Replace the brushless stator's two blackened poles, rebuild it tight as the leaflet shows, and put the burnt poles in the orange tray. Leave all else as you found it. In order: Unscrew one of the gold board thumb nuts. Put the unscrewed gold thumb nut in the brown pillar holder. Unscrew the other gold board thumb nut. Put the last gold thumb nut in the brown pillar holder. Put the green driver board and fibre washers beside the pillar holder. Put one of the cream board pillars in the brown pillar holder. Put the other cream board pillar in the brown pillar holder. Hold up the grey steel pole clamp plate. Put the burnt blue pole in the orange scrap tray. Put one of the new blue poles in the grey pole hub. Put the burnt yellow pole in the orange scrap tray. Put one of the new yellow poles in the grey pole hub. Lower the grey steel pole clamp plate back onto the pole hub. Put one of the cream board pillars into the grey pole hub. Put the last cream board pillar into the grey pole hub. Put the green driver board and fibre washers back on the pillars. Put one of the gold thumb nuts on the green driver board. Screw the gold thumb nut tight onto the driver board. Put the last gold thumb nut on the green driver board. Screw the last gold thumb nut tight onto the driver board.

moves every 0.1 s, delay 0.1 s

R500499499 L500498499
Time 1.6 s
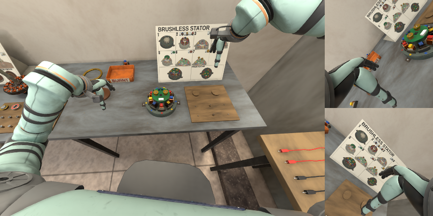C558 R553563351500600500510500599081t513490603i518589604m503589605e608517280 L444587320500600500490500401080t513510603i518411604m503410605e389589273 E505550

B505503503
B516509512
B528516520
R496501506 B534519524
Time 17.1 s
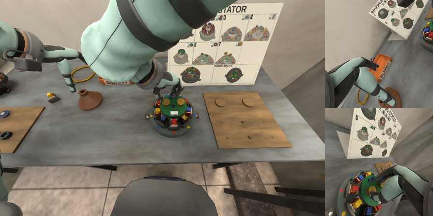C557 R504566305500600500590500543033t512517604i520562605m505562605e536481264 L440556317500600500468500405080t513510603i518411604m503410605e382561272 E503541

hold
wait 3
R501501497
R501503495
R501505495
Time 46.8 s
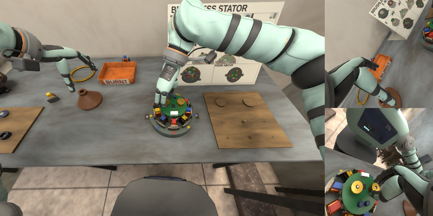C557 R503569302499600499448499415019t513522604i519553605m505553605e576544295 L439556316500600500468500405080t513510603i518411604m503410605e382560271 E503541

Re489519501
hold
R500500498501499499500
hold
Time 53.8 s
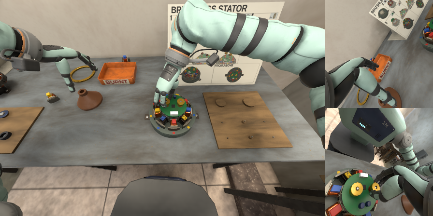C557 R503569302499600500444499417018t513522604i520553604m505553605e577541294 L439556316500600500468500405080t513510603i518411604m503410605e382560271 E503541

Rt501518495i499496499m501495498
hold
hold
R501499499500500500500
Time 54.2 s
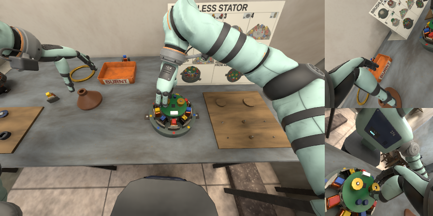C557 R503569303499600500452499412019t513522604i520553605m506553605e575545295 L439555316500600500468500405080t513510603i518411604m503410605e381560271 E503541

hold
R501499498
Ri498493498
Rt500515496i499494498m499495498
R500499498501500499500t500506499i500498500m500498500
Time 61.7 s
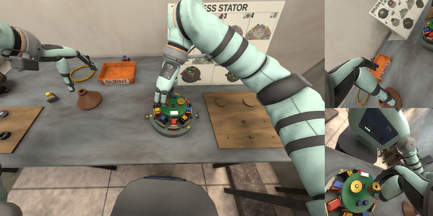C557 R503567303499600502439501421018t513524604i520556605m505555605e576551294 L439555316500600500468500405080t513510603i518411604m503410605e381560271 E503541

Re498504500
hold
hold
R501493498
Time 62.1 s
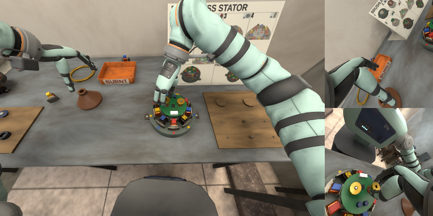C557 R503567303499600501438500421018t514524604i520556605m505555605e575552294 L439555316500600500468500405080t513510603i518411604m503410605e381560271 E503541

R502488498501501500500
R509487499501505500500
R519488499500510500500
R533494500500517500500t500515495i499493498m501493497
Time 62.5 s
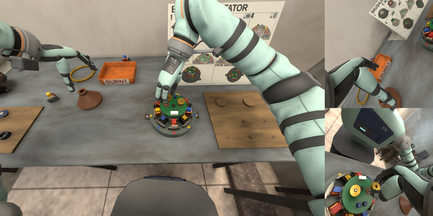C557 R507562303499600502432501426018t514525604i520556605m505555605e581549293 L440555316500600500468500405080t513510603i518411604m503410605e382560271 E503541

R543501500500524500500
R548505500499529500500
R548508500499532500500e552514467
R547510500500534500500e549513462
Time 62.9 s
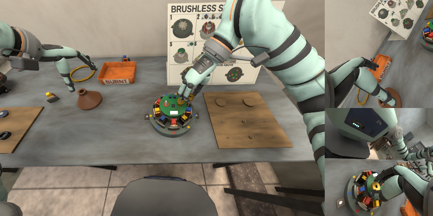C557 R527565303500600502408501462018t513525604i520556605m506556605e603553282 L439555316500600500468500405080t513510603i518411604m503410605e381560271 E503541

R545511500500534500500e546508458
R544512500499534499500e542504455
R544513500499534499500
R544515500500534500500
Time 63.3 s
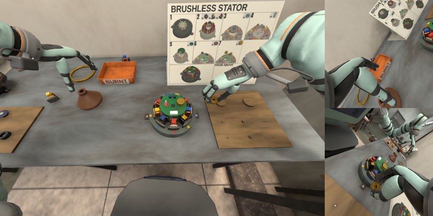C557 R547571303501600502401501514018t513525604i520556605m506556605e622555261 L439555316500600500468500405080t513510603i518411604m503410605e381560272 E503541

R545517500500533500500
R544519500500531499500e521494452
R541520500500528499500
R533521500500522500500
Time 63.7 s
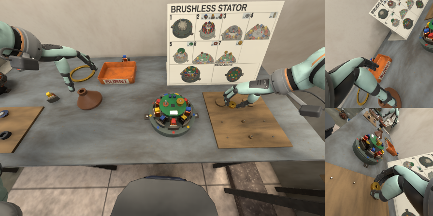C557 R566579304501600501419501559018t513525604i520556605m506556605e632552238 L439555316500600500468500405080t513510603i518411604m503410605e381560272 E503541

R522521499500516500500
R511518499500508499500
R503514499500502499500
R500510499
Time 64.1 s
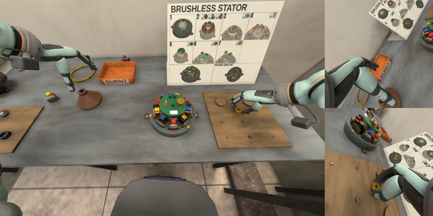C557 R572588304502600501428501570018t513525604i520556605m506556605e634553231 L439555317500600500468500405080t513510603i518411604m503410605e381560272 E503541

R499506499t502515496i498493498
R499502498
hold
R500499499
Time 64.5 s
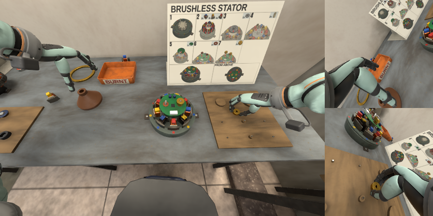C557 R572590304502600501428501570019t513525604i520556605m506556605e634555231 L439555317500600500468500405080t513510603i518411604m503410605e381560272 E503541

hold
Rt502512497i499495499m499494498
Rt500504499i500498499m500498499
Rt500499500i500501500m500501500
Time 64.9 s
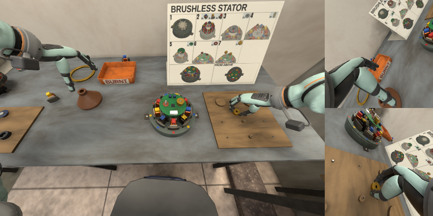C557 R572590304502600501428501570019t513524605i520556605m505556605e634555232 L439555317500600500468500405080t513510603i518411604m503410605e381560272 E503541

Rt500499500i500501500m501502500
Rt500498500i500502500m500502500
Rt500498500i500503500m500503500
R500496499500499500500t500493500i500506500m500506500
R500489499500500500500
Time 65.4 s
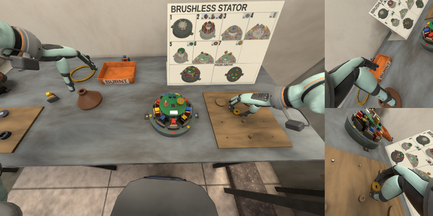C557 R572590304502600501428501569027t513521605i520560605m506560605e634554232 L439555317500600500468500405080t513510603i518411604m503410605e381560272 E503541

R499482499500502500500
R492478501500509500500
R483477505500518500500e497487519
R475479507500526500500e493492531
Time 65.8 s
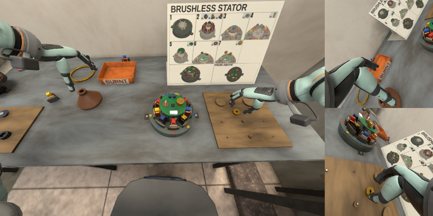C557 R568581305502600500439501579035t513516605i520563605m506564605e633548236 L439555317500600500468500405080t513510603i518411604m503410605e381560272 E503541

R470480508500531501500e487494542
R468482507500534501500e481494551
R469483505501535501500e475491555
R470484503501535501500
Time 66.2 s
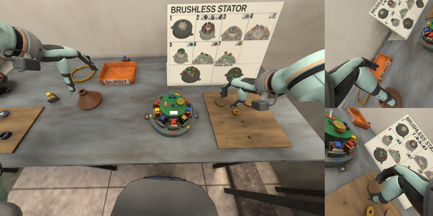C557 R555574309502600499485502599035t513516605i520563605m506564605e626544257 L439555317500600500468500405080t513510603i518411604m503410605e381560272 E503541

R470485502501535501500
R470486501501534501500
R471487499501534500500
R474488497501531500500
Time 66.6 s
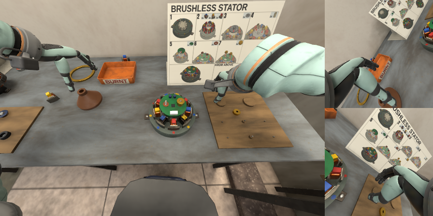C557 R542569309501600499536501593035t513516605i520563605m506564605e608528277 L439555316500600500468500405080t513510603i518411604m503410605e381560271 E503541

R476489496501527500500e454446515 Le502501501
R476491495500526500500e446424499
R477491494500526501500e434411481
R477490494501526501500e426421470
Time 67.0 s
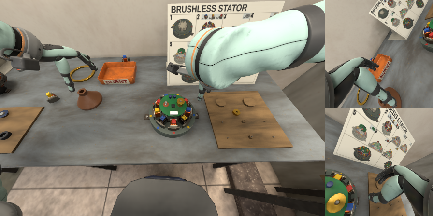C557 R533567308501600499567501574035t513516605i520563605m506564605e591506280 L439555316500600500468500405080t513510603i518411604m503410605e381560271 E503541

R474489493501529500500e417440465
R469490490500531500500e412460463
R471495490501527501500e425480469
R477502490501521501500e444495479
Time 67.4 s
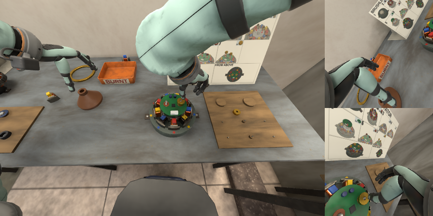C557 R520564305500600500593500538035t513516605i520563605m506564605e555478265 L440555316500600500468500405080t513510603i518411604m503410605e382560272 E503541

R488508493500512501500e465503492
R497511497500504500500
R501510498
R501508498
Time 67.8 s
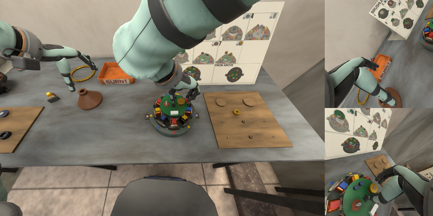C557 R515568303500600500597500523035t513516605i520563605m506564605e538477260 L440555317500600500468500405080t513510603i518411604m503410605e382560272 E503541

R501504498
hold
R501499499
hold
hold
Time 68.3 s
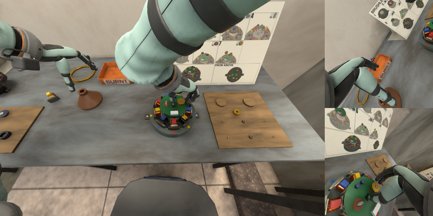C557 R515570303500600500597500523035t513516605i520563605m506564605e537478261 L440555317500600500468500405080t513510603i518411604m503410605e382560272 E503541

hold
hold
R502498500
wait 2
Rt500503500
R501499498500499500500t500507500i500496501m499496501
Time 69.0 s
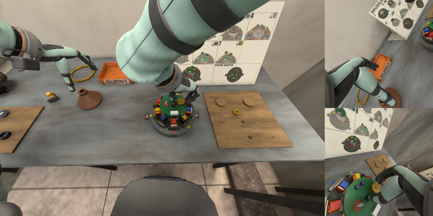C557 R516570303500600500597500523035t513516605i520563605m506564605e537478261 L440555317500600500468500405080t513510603i518411604m503410605e382560272 E503541

hold
R501499499500499501500t500505500i500496500m500495500
R501499499500498501500t500505500i500494500m500494500
R501498499500497500500t500499500i500494500m500494500
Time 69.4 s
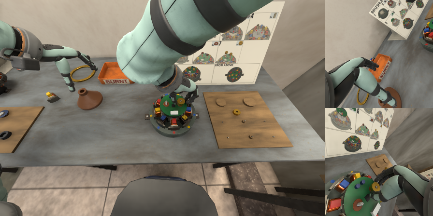C557 R516570303499600500597501525025t513521605i520559605m505559605e538478261 L440555317500600500468500405080t513510603i518411604m503410605e382560272 E503541

R501498499500495500500i500495500m500495500
R501499499500492500500i500494500m500494500e507501505
R501499499500485500500t500505499i500497499m500498499e515501508
R501498499501478500500t501514497i499494498m500495498
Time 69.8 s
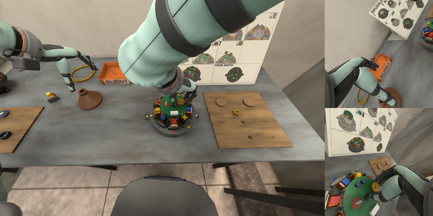C557 R516570303499600500592501539021t513520605i520554606m505554606e542478262 L440555317500600500468500405080t513510603i518411604m503410605e382560272 E503541

R500499499500466500500t501522493i498491496m500492495
R500499499500454500500t501523492i498489496m500491495e543502511
R501498499500449501500m499490495e559512520
R501498499500448501500t501521493i498488496m499489496e568522523
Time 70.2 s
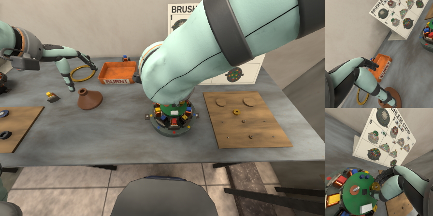C557 R516570303500600499558501581018t513524604i520554605m506554605e553477264 L440555317500600500468500405080t513510603i518411604m503410605e382560272 E503541

R501498499500449501500
R501498499500449501500
R501498498500448500500
R501498498500449500500
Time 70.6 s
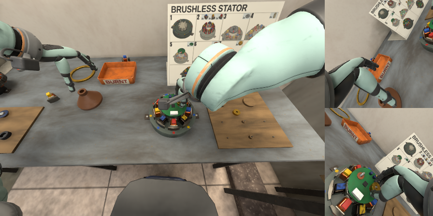C557 R515570303501600499473501596018t513524604i520554605m504554605e588492271 L439555316500600500468500405080t513510603i518411604m503410605e381560271 E503541

R501499499500450501500
R502499499500450501500
R502498499500451501500
R501499499499451501500
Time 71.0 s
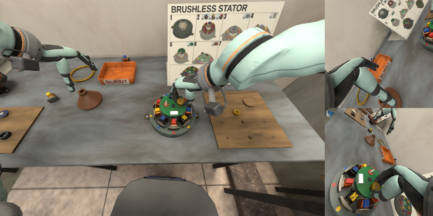C557 R515570303502600500419501559018t513524604i520555605m504554605e601503271 L439555316500600500468500405080t513510603i518411604m503410605e381560271 E503541

R501499499499450501500
R501499499499449500500
R501499499499448500500
R501499498498448501500t500519493i499486496
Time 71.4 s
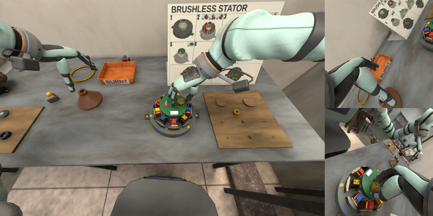C557 R516570303502600501403502476018t513524604i520555605m504554605e602520279 L440555316500600500468500405080t513510603i518411604m503410605e382560271 E503541

R501499498498457501500e474515522
R500499498499467500500
R500498497500472499500e479525517
R500498497500475499500e477559520
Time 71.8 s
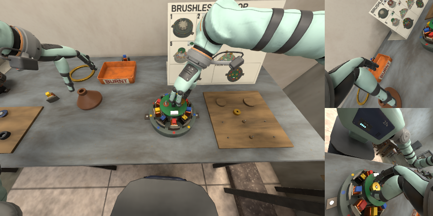C558 R515569303501600500427501432017t511523604i521553605m505554605e595524285 L440555316500600500468500405080t513510603i518411604m503410605e381559271 E503541

R501499499500484500500t503521493i497490496e482556514
hold
R501499499
hold
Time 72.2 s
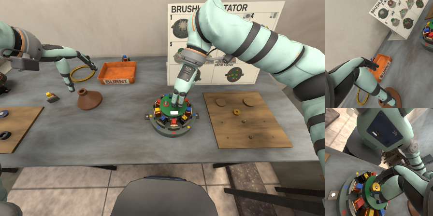C557 R515570303501600501442501419018t511523604i520553605m505554605e589542291 L439555316500600500468500405080t513510603i518411604m503410605e382560271 E503541

Rt503518494i498491497m500491496
Rt501508498i499496499m500496498
R501499499500501500500t500499500i500501500m500501500
R501499499500503500500
R501498499500506500500t500498500i500502500m500501500
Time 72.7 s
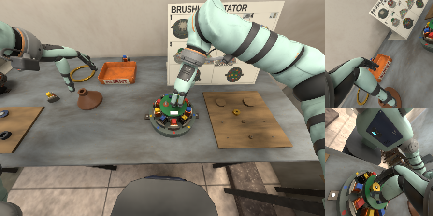C557 R515570303501600500440501420021t511522604i520555605m505555605e589542291 L439555316500600500468500405080t513510603i518411604m503410605e381560271 E503541

R501499499500520500500t500498500i500502500m500502500
R501499499500538500500t500496500i500505500m500505500
R502499498500547500500t501496500i500505500m500506500
R502498498500550501500t502498500m501504500
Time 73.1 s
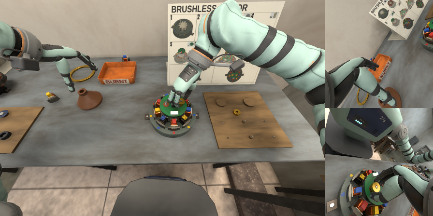C557 R515570303502600500409502458028t511518604i520559605m505559605e599542285 L439555316500600500468500405080t513510603i518411604m503410605e381560271 E503541

R501498499500550501500
R500498499500550501500e521486484
R500498499501550501500
R500499499500549500500
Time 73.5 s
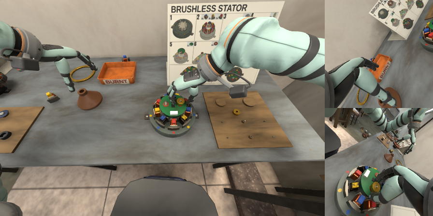C557 R515570303501600499406501533031t513518604i520561605m505561605e607535279 L439555316500600500468500405080t513510603i518411604m503410605e381560272 E503541

R500498498500549501500
R500498498501550500500
R500498498501550500500
R500498499501550500500
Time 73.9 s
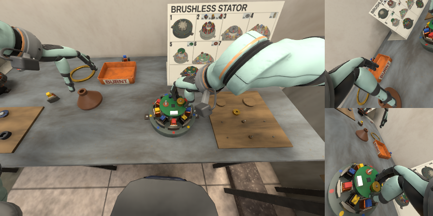C557 R515570303500600498454501589031t513518604i520561605m506561605e601522281 L439555316500600500468500405080t513510603i518411604m503410605e381560272 E503541

R500498499500549500500
R500498499500549499500
R500498499500550499500
R500498498500550498500
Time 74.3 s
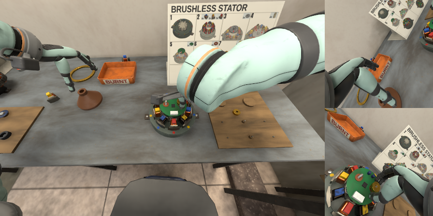C557 R515570303498600499528502596031t513518604i520561605m506561605e581503283 L439555316500600500468500405080t513510603i518411604m503410605e381560272 E503541

R500499497500549498500e432445476
R501499498500549498500e419437455
R502496499501551499500e417452449
R501495500501549500500e427478458
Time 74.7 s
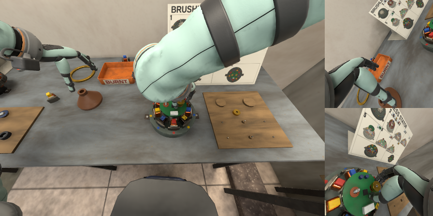C557 R516571303499600499581501558031t513518604i520561605m506561605e557484273 L440555316500600500468500405080t513510603i518411604m503410605e382560271 E503541

R500496501501532500500e454494476
R500497501500512500500e482501492
R501498499500502500500
R502499498
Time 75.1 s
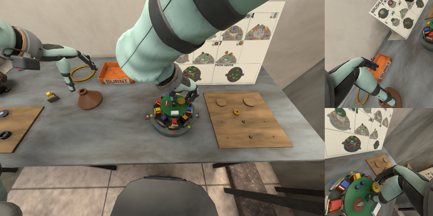C558 R516569303499600500597501523031t513518604i520561605m506561605e537478260 L440555316500600500468500405080t513510603i518411604m503410605e382559272 E503541

Rt500501500i500498500m500498500
Rt500505500i500495500m500495500
R500499499500499500500i500495500m500495500
Ri500495500m500494500
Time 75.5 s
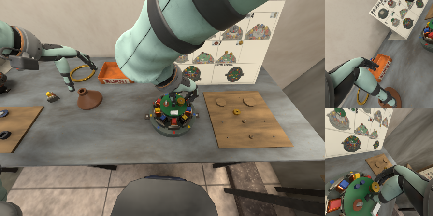C557 R515569303499600501597501524024t513521604i520557605m506557606e537478260 L440555316500600500468500405080t513510603i518411604m503410605e382560272 E503541

R502499499500499500500t500504500i500494500m500494500
R502499499500498500500t500501500i500499500m500499500
R501499499500498500500t501507498i499497499m500498498
R500499499500496500500t501514496i499495498m500495497
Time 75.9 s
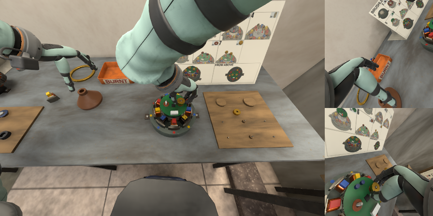C557 R516569303499600500597500526021t513521604i520555606m506555606e537478260 L440555316500600500468500405080t513510603i518411604m503410605e382560272 E503541

R500499499500491500500t502517495i499493498m499493497e509501507
R501498499500477500500t501515496e524500511
R502498499500462500500t501515496i498491498m499492498
R502498499500454501500
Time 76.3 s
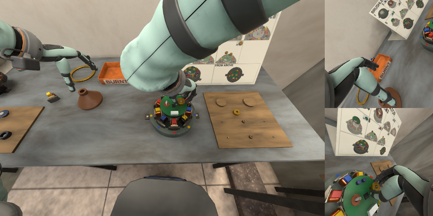C557 R516570303500600500582500557018t513523604i520555605m505554605e547477263 L440555317500600500468500405080t513510603i518411604m503410605e382560272 E503541

R501498498500451501500e553508516
R501499498500451500500e564520524
R501499499500451500500
R501498499500451501500
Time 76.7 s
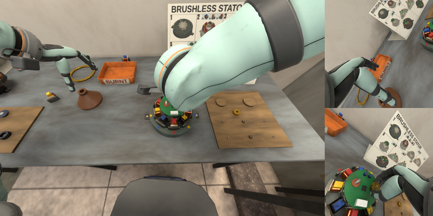C557 R515570303500600499521501598018t514524604i520555606m504554606e572483270 L440555316500600500468500405080t513510603i518411604m503410605e381560272 E503541

R501498499500451501500
R501499499500451500500
R501499498500451500500t499514495
R501499498499451501500
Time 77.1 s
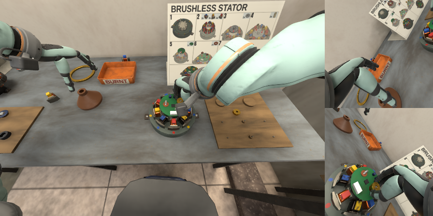C557 R515569303501600499449501586018t514524604i520555606m504554606e595498271 L439555316500600500468500405080t513510603i518411604m503410605e381560271 E503541

R501499499499451501500
R501499499500451501500
R501499499500451501500
R501499499499451501500
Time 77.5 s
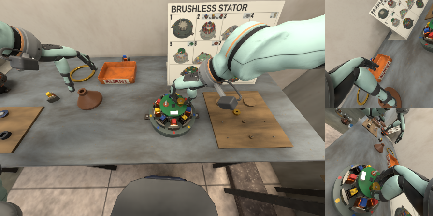C557 R515569303502600500404501528018t513524604i520555606m504555606e605511273 L439555316500600500468500405080t513510603i518411604m503410605e381560272 E503541

R501499499499451500500
R501499499499451500500
R501499498499451501500t499513496i499491497m501492496e476520524
R500499498499459501500
